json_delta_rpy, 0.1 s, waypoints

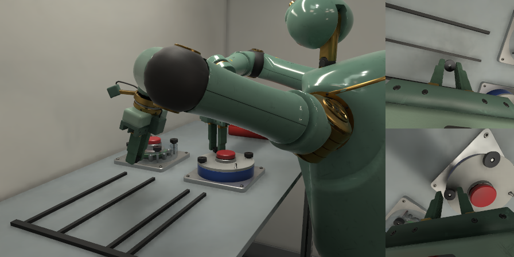R 438 4 883, 0 0 -100, -86 51 0, 31. L 525 269 918, 31 0 -95, 0 -100 0, 22. Base. Camera 5 981 1195, 45 -86 -24, -89 -46 0

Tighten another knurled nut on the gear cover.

{"right": {"position": {"x": 0.7, "y": -0.2, "z": -0.4}, "rotation": {"roll": -0.1, "pitch": 0.1, "yaw": 38.6}}, "left": {"position": {"x": 0.7, "y": 0.3, "z": -0.3}, "rotation": {"roll": 0.2, "pitch": -0.1, "yaw": 0.0}, "grip": 0.00}, "base": {"forward": 0.2, "left": 0.0, "turn_left": 0.0}}
